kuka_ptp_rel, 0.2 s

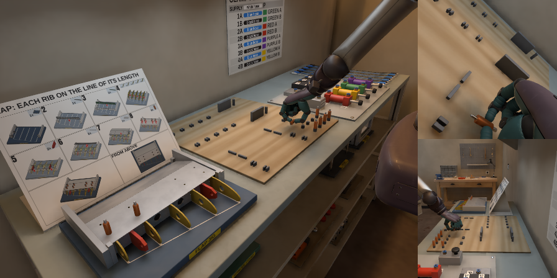R joints 68 56 35 105 38 3 -95, 491 -243 31, 0 0 -100, 100 10 0, 1, tips 17 35 106, 19 56 108, 6 45 64, -10 42 57, -22 41 52. Torso joints 766. Base. Camera 76 590 444, 63 -62 -46, -72 -69 -7

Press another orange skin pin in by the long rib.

PTP_REL {A1 -0.05, A2 -0.08, A3 -0.02, A4 0.02, A5 0.03, A6 0.02, A7 0.05}
GRIP(0.3)
